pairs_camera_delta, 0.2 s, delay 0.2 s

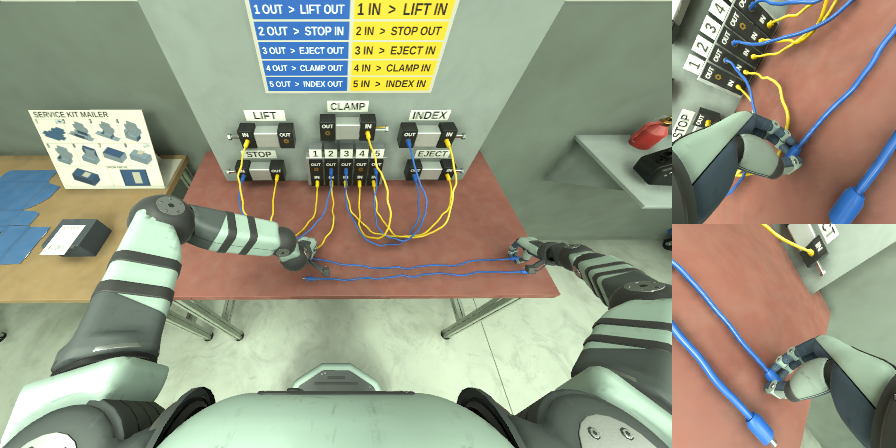R 593 108 803, 8 57 82, -7 -81 58, 11, tips 12 24 106, 20 48 106, 5 47 106, -8 34 56. L -87 109 802, -7 58 81, -18 80 -58, 13, tips 12 -25 105, 20 -52 106, 6 -49 106, -8 -34 55. Base. Head 0 54. Camera 1547, 0 -59 -81

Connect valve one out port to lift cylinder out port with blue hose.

R: position x=+0 y=+1 z=+1 rotation rx=-0.2 ry=+0.1 rz=-0.7 grip=-11 thumb thumb_x=+2 thumb_y=+23 thumb_z=-8 index index_x=-2 index_y=-8 index_z=-4 middle middle_x=-1 middle_y=-8 middle_z=-5 ring ring_x=+0 ring_y=+0 ring_z=-3 | L: position x=-1 y=+3 z=-2 rotation rx=-0.9 ry=-0.8 rz=+0.5 grip=-4 thumb thumb_x=+1 thumb_y=+0 thumb_z=+0 index index_x=-1 index_y=+10 index_z=+0 middle middle_x=+0 middle_y=+0 middle_z=-1 ring ring_x=+0 ring_y=+1 ring_z=+0 | base forward=+0 left=+0 turn_left=+0.0
